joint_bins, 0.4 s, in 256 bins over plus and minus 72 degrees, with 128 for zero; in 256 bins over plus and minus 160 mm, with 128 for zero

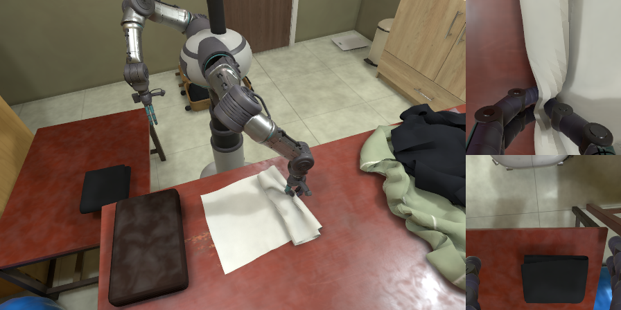R joints 129 -10 48 99 -45 -46 -15, 273 40 861, 0 0 -100, 0 100 0, 83, tips 0 -50 96, 8 49 97, -8 49 97. L joints 150 70 -102 102 77 -42 11, -99 473 761, 0 0 -100, 100 0 0, 0, tips 0 4 96, 8 -6 97, -8 -5 97. Torso joints 259. Camera 167 888 1472, -14 -66 -74, -95 29 -8

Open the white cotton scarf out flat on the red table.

128 128 128 128 128 128 128 255 128 128 128 128 128 128 128 128 128 128 128 128 128 128 128 128 121 128 178 157 128 81 147 128 81 148 128
